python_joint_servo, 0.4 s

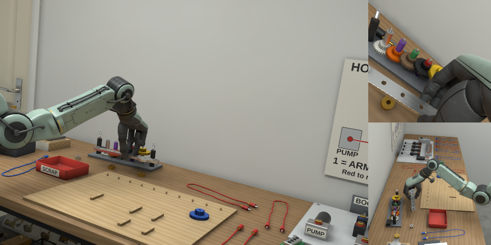R joints 21 35 81 17 -83 -26, 746 -178 71, 0 0 -100, 99 12 0, 18, tips 19 36 149, 32 73 150, 9 74 149, -14 51 67. Torso joints 641. Base. Camera -389 -1023 439, 86 48 -17, 50 -86 12
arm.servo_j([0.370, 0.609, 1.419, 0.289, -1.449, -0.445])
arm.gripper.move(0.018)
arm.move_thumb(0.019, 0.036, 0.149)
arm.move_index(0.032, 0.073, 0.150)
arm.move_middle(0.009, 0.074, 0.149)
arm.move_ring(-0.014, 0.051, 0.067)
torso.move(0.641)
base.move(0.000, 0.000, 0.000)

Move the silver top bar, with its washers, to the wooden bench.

arm.servo_j([0.370, 0.606, 1.413, 0.288, -1.440, -0.448])
arm.gripper.move(0.004)
arm.move_thumb(0.023, 0.062, 0.140)
arm.move_index(0.029, 0.059, 0.145)
arm.move_middle(0.007, 0.063, 0.145)
arm.move_ring(-0.014, 0.050, 0.068)
